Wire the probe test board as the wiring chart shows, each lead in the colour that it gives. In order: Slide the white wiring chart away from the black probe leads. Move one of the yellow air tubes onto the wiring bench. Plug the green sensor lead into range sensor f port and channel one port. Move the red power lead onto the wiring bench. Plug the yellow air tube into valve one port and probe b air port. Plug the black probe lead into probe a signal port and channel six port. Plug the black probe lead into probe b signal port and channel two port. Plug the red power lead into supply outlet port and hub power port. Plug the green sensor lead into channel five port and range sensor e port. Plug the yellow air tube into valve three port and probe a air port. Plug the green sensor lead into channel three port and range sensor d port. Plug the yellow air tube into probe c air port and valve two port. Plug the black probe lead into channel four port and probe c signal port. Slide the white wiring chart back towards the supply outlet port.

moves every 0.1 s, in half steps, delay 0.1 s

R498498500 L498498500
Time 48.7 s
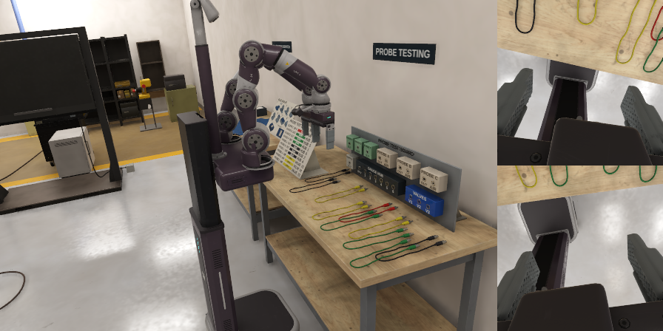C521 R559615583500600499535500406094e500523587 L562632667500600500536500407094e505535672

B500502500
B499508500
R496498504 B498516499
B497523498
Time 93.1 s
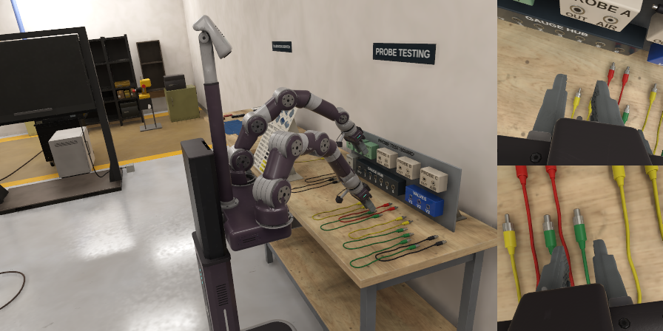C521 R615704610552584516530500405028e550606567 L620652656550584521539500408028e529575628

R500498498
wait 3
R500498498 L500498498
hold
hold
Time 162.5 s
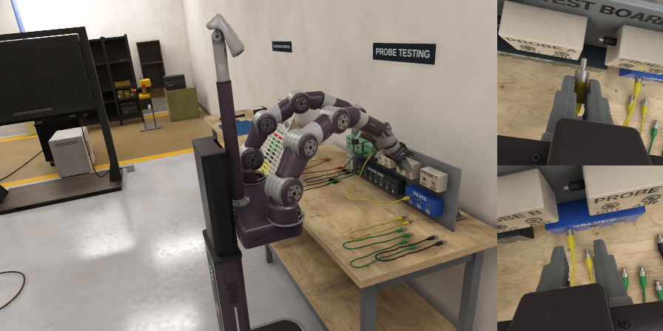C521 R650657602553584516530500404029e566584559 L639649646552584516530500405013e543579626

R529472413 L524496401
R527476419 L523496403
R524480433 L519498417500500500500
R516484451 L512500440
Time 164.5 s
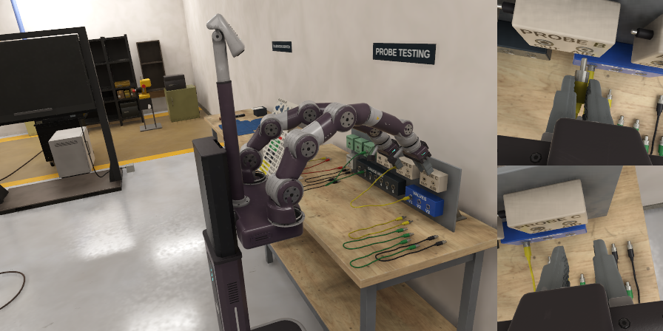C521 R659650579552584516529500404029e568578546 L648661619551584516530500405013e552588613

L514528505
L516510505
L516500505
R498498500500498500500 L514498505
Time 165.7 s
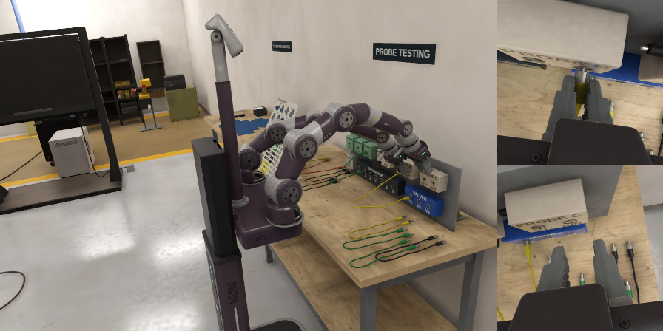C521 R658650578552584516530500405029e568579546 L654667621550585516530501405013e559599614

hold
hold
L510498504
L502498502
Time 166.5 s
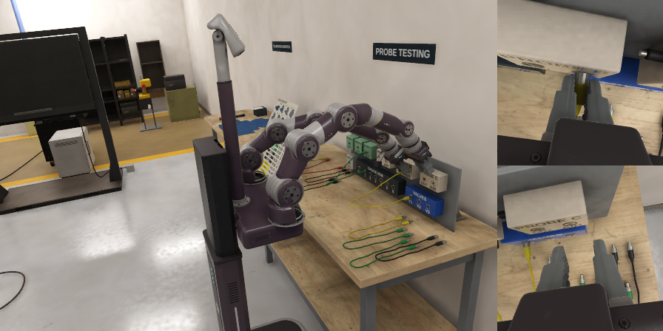C521 R659650579552584516530500405029e568579546 L655667621552584516530500405013e559599614

hold
hold
L498498500
L506496502
L512496504
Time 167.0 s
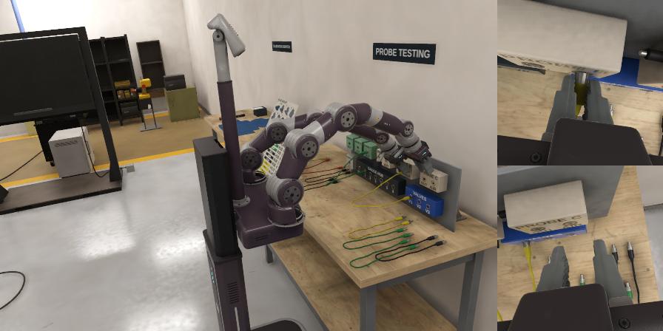C521 R659650579552584516530500405029e568578546 L655667621552584517530500405013e558598614

L518496505
hold
hold
L510498504
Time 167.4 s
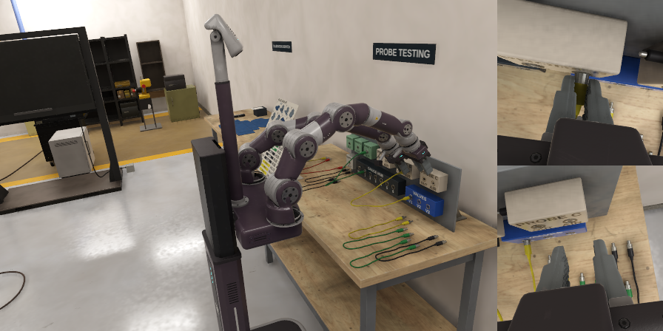C521 R658650578552584516530500405029e568579546 L655667621550585516530501405013e560601614

L504498502
L500498502
L498498500
hold
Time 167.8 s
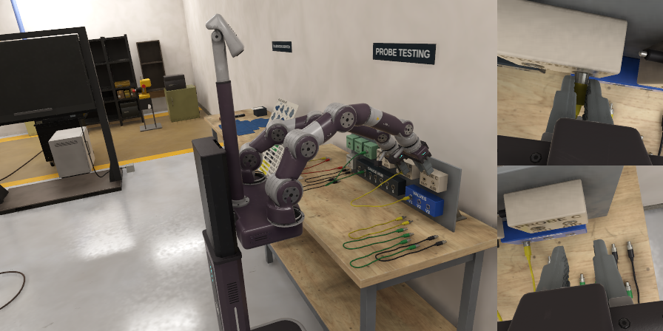C521 R659650579552584516530500405029e568579546 L655667621551584516530500405013e559600614

hold
L496498500500500500500
hold
hold
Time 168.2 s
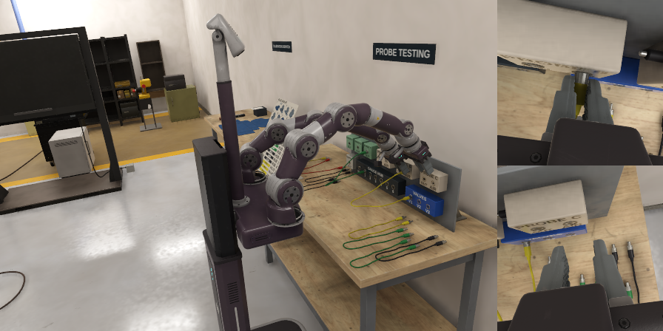C521 R659650579552584516530500405029e568579546 L655667621551584516530500405013e559599614

hold
L496498500500500500515
hold
hold
L498496500
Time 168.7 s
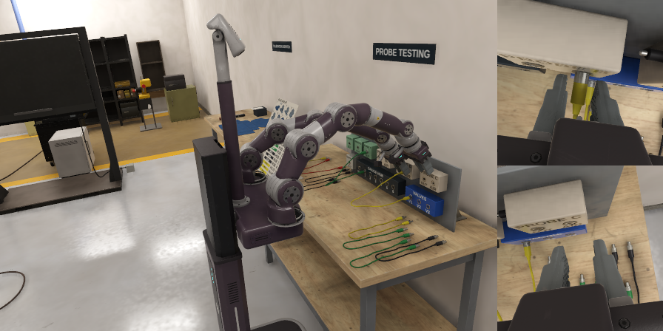C521 R659650578552584516530500405029e568578546 L655668621551584516530500405028e559599614

L498496500
L490484498500500498500
L480466495
L472446491
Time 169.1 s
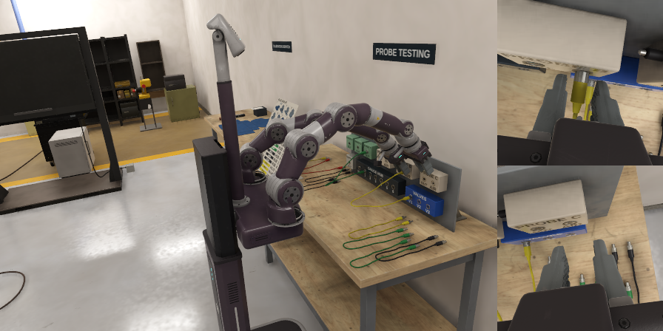C521 R659650579552584516530500405029e568578546 L655666621552584516530500405028e558597614

L470432491500502500500
L474440493
L482454495
L490474498
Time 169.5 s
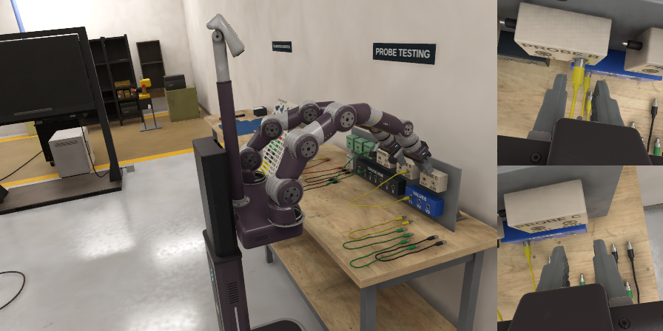C521 R659650578552584516530500405029e568578546 L649654619553583516529500404028e552587613

hold
L496498500
hold
hold
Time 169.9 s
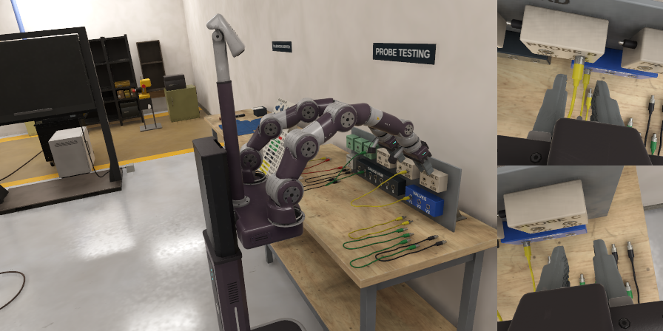C521 R659650579552584516530500405029e568579546 L648651619552584516529500404028e550585613

B500503500
B500511500
B500520500
B500528500
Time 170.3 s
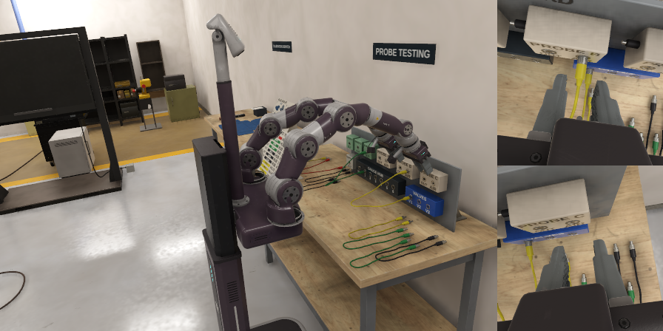C521 R658650580552584517530500405029e567578548 L648651621552584516529501404028e550585615

B500536500
B500544500
B500550500
B500555500
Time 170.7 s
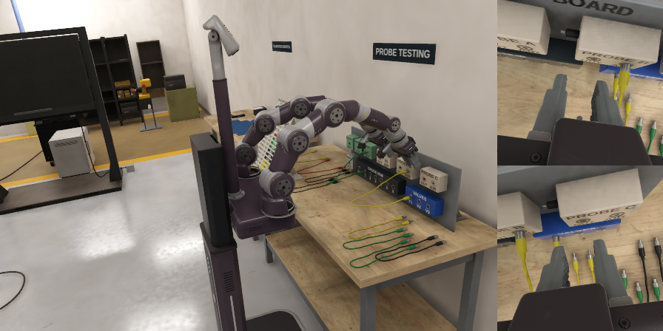C521 R653650598552584516530500405029e562578563 L642651638552584516529500404028e545585630

B500560500
B500564500
B500567500
B500569500
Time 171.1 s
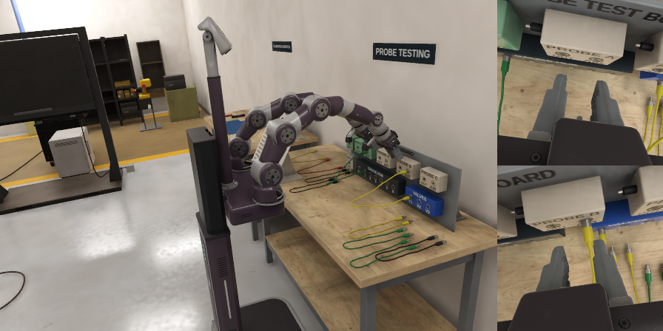C521 R645650624552584516530500405029e555578588 L634651664552584516529500404028e537585655

B500569500
B500568500
B500565500
B500562500
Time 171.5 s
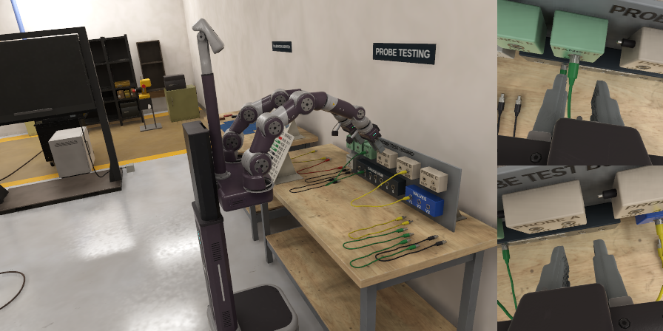C521 R636650653552584516530500405029e546578617 L625651693552584516529500404028e528585684

B500557500
B500551500
B500546500
B500539500
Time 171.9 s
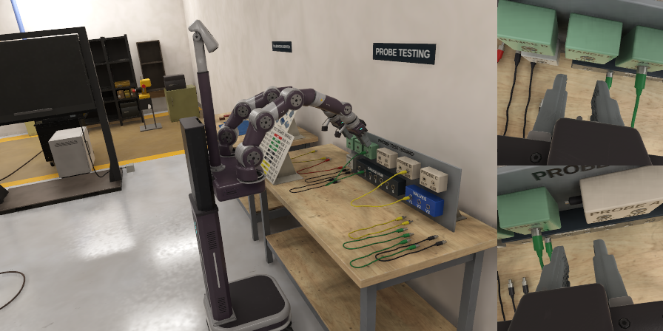C521 R628650677552584516530500405029e538578641 L618651717552584516529500404028e521585708

B500531500
B500523501
B500514500
hold
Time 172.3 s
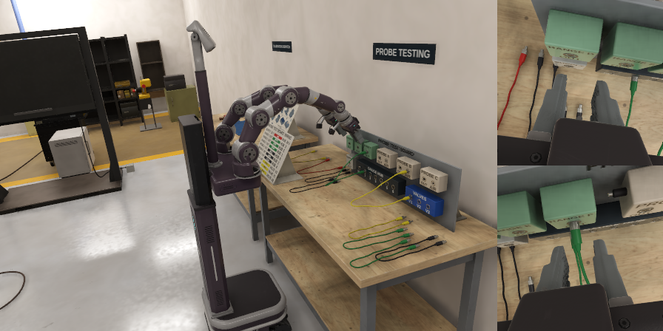C521 R625650689552584516530499405029e534578655 L614651730552584516529500404028e516585722

hold
hold
hold
hold
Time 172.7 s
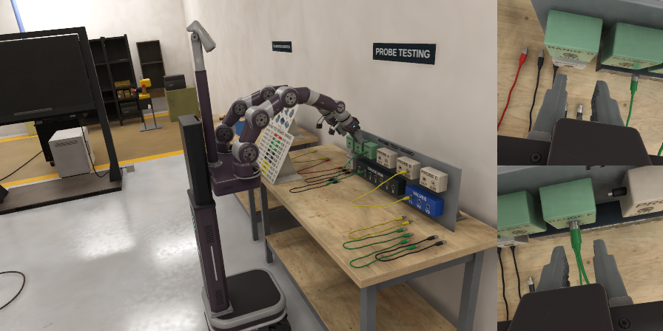C521 R625650688552584516530500405029e533578656 L614651729552584516529500404028e516585723

hold
hold
hold
R486502499500506500500 L488520496
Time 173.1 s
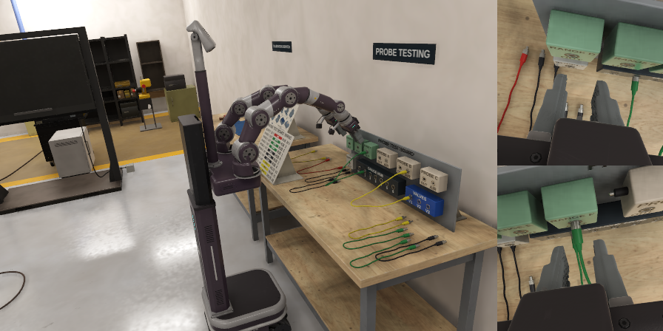C521 R625650689552584516530500405029e533578656 L614651729552584516529500404028e516585723

R474508499500512500500 L476546497500498500500
R470508501500514500500 L464570495500496500500
R476504501500512500500 L456586494500496500500
R486502501 L454594492500496500500
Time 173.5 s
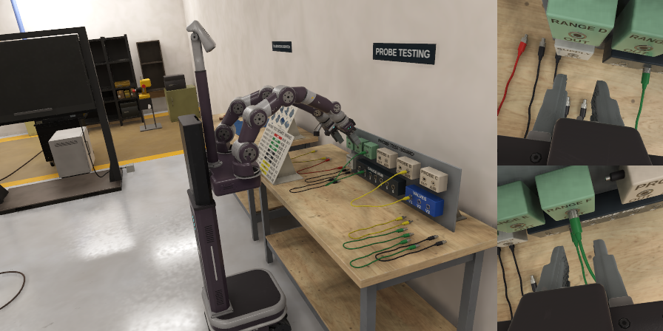C521 R620652689553584512522500402029e531577657 L608663728552584517531500405028e515586723

R494502500500502500500 L454594492500496500500
L454596490
L454594490500498500500
L452592490500496500500
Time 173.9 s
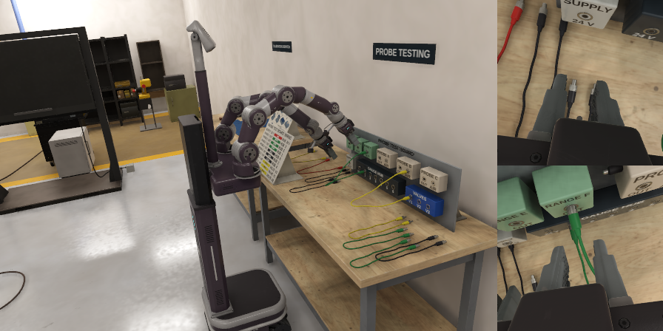C521 R619652689553584511520500402029e530577657 L599685726551584518533501406028e514592721

L456584490
L464566489
L474544493
L486520497
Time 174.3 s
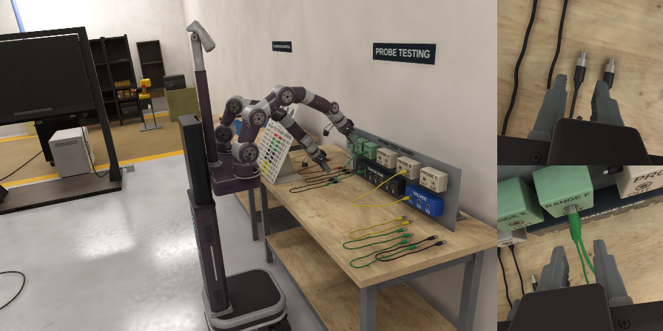C521 R619652689553584511520500402029e530577657 L590702724551584519534501406028e511604719

hold
L498498500
hold
L500500502
L510508504498502500500
L520518505498504500500
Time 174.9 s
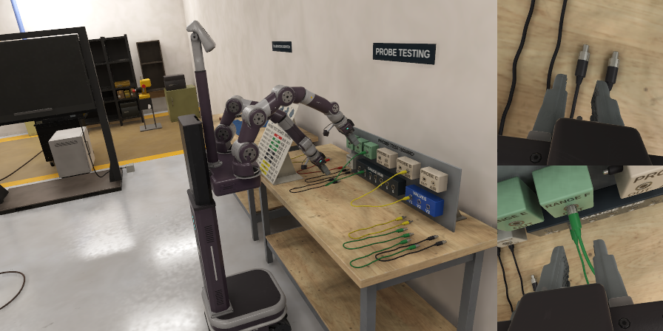C521 R619652689553584511520500402029e530577657 L589704724551584519534501406028e511606719

L524530507500506500500
L524532509500506498500
L520528507
L512522506
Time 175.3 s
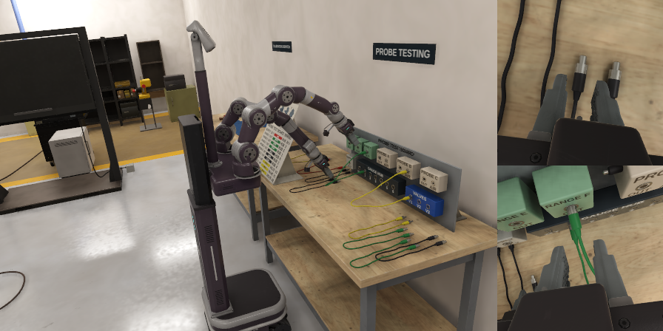C521 R619652689553584511520500402029e530577657 L595710725551584517531500405028e516612720

L504514502
L500508500
L498508500
L498506500
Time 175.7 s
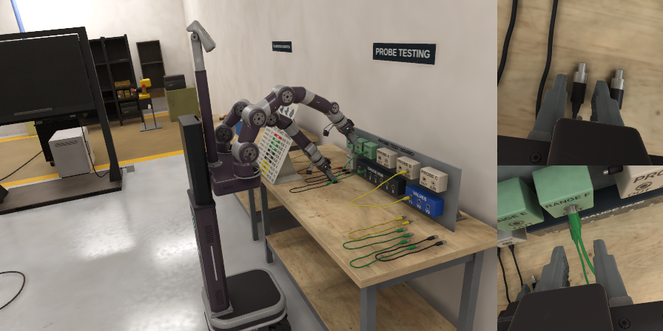C521 R619652689553584511520500402029e530577657 L597714726552584516530500405028e518616721

L498504500
L496504500
hold
hold
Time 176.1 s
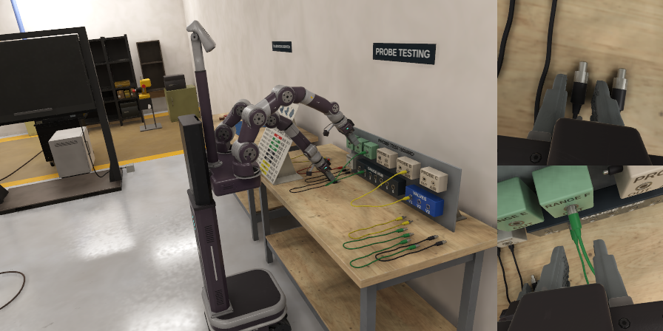C521 R619652689553584511520500402029e530577657 L597715726552584516531500405028e518617721

hold
L498500500500500500472
hold
hold
hold
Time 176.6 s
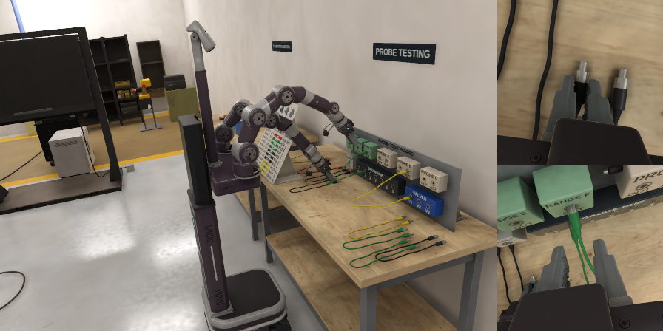C521 R619652689553584511520500402029e530577657 L597715726552584517531500405013e517618720

L498496500
L498478500
R496500502 L498454500
R484510509 L496436500
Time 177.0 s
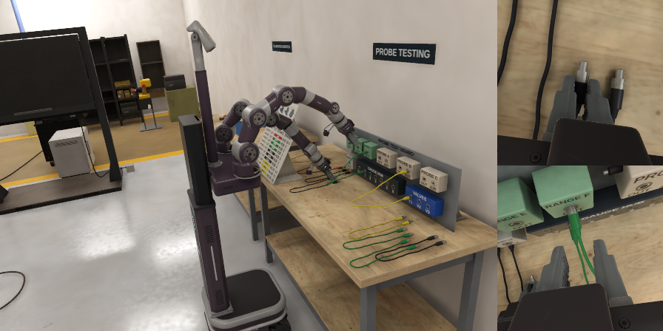C521 R619652689553584511520500402029e530577657 L597712726552584516530500405013e517616721

R471524519 L496424502
R457538528 L492422512500496502500
R447552536 L487426526500490502500
R443560540 L474446555500482500500
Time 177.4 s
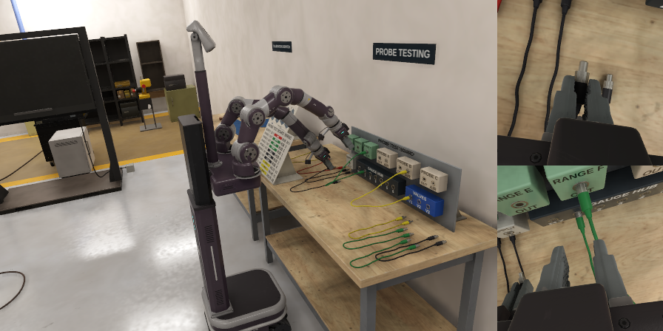C521 R612660693554584511520500402029e528577659 L596696728552584517532499405013e515603721

R441560542500502500500 L459468582500472500500
R439562540 L453480594500468500500
R439564538 L453482596502466502500
R441566534 L453482592502468502500
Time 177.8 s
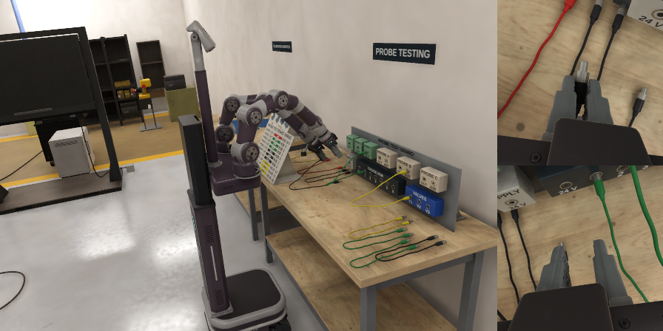C521 R600674703554584511519500402029e524582665 L588689745547584527551499414013e509595727

R445568532 L457484582500470500500
R449568528 L466486565500476500500
R457562522 L478490545502484502500
R466550513 L487494522
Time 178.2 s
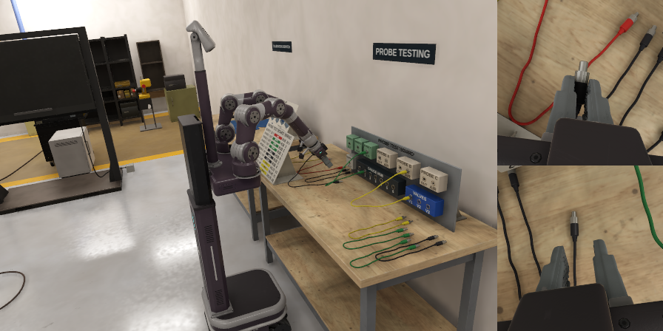C521 R588689709554584510519500402029e520592669 L580687761541584535566499425013e504592733

R476532509
R486514505
hold
hold
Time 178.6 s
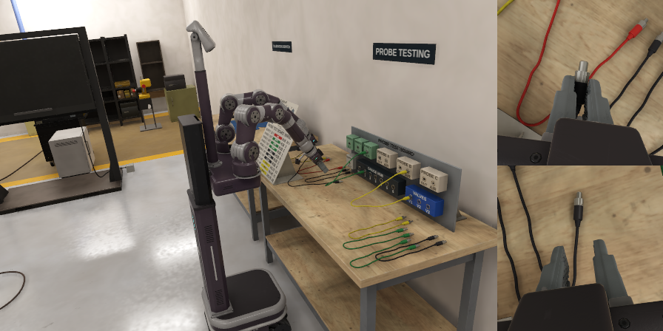C521 R584695711554584511520500402029e518598671 L579686763540584537568500427013e504592734

hold
hold
R500498498
hold
R500498498
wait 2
R514514503500506500500
R530528507500514500500
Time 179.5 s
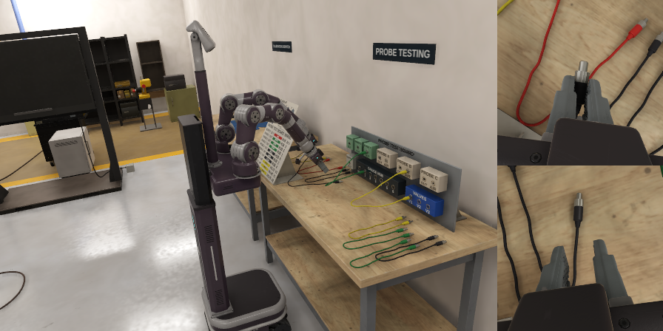C521 R585695711553584511520500402029e518598671 L579686763540584537568500427013e504592734

R538538509500518500500
R544544508500520500500
R544546508500520500500
R540544509500518500500
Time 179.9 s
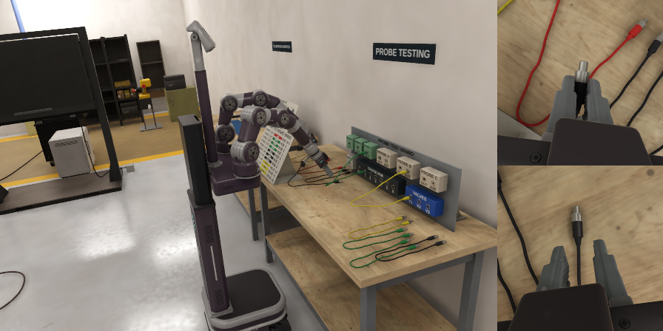C521 R593703713554584503507500400029e525608677 L579686763540584537568500427013e504592734

R530538505
R520530501502502498500
R510520500
R502510498
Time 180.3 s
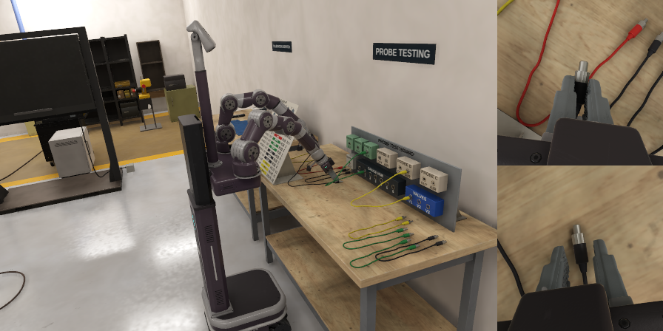C521 R601712715554584499498499400029e531618680 L579686763540584537568500427013e504592734

R498508498
R498506500
R498504500
R498504498
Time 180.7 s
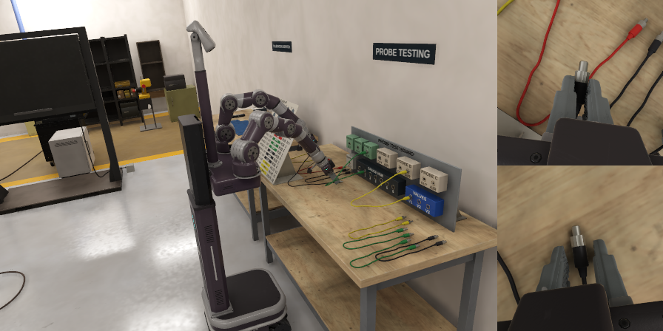C521 R601715715554584499499500400029e531621680 L579686763540584537568500427013e504592734

hold
hold
hold
R498500498500502500472
hold
